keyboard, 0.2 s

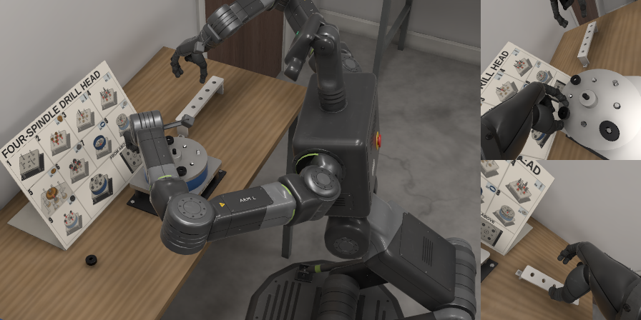R -143 1209 1633, 0 100 -1, -88 0 47, 59, tips 15 10 124, 24 84 125, 6 84 125, -10 40 66, -22 39 60. L -234 1260 1348, 0 100 0, 32 0 -95, 10, tips 0 -29 124, 29 -64 126, 7 -44 75, -10 -41 67, -21 -40 60. Camera 1391, 0 68 73, 100 0 0

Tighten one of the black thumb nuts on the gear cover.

L> z10 thumb 12 2 0 index -10 -2 0
